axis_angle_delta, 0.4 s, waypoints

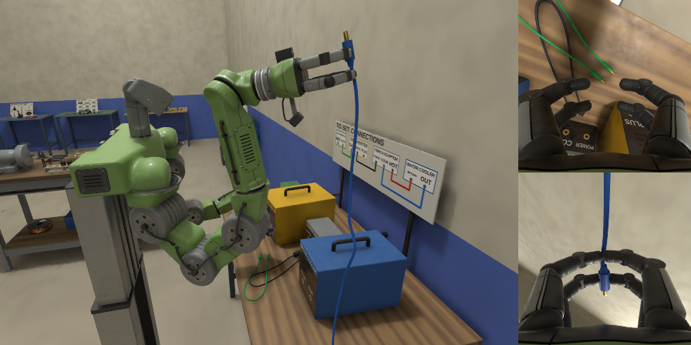R 481 -435 879, 84 -50 21, 50 87 3, 0, tips 18 -9 132, 18 5 131, -18 12 129, -18 -14 130. L 443 217 137, 0 1 -100, -34 94 0, 37, tips 19 26 131, 18 -27 130, -18 -26 131, -18 26 131. Base. Camera 204 -913 877, 19 92 -35, 98 -22 -2

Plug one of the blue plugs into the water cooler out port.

right position: 0.0 0.0 0.1; rotation: 0.54 0.79 0.27 0.1; thumb: 0.0 2.1 -1.7; index: 0.0 -3.1 -2.8; middle: 0.0 -2.7 -2.2; ring: 0.0 3.0 -2.2
left position: -0.1 0.0 0.0; rotation: -0.47 0.40 -0.79 0.4; gripper: 3.7; thumb: 0.0 0.0 0.1; index: 0.0 0.0 0.0; middle: 0.0 0.0 0.0; ring: 0.0 0.0 0.0
base: 0.2 -1.6 0.1
